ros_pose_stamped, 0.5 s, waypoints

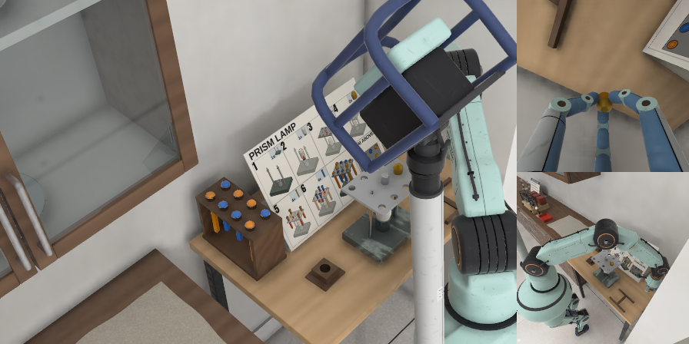R 482 -376 837, 0 0 -100, 99 10 0, 18, tips 0 -15 146, 16 9 146, -15 9 146. Base. Camera -539 819 2231, 61 -38 -70, -59 -80 -9
pose: {position: {x: 0.4818, y: -0.3763, z: 0.8372}, orientation: {x: 0.670, y: 0.742, z: 0.001, w: 0.002}}
gripper: {position: 0.0177}
thumb: {thumb_x: 0.0000, thumb_y: -0.0146, thumb_z: 0.1464}
index: {index_x: 0.0160, index_y: 0.0091, index_z: 0.1459}
middle: {middle_x: -0.0150, middle_y: 0.0091, middle_z: 0.1465}
base: {forward: 0.0000, left: 0.0000, turn_left: 0.000}

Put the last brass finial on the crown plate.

pose: {position: {x: 0.4655, y: -0.3357, z: 0.9329}, orientation: {x: 0.531, y: 0.848, z: 0.002, w: -0.001}}
gripper: {position: 0.0027}
thumb: {thumb_x: 0.0000, thumb_y: 0.0004, thumb_z: 0.1384}
index: {index_x: -0.0031, index_y: -0.0012, index_z: 0.1346}
middle: {middle_x: 0.0045, middle_y: -0.0027, middle_z: 0.1341}
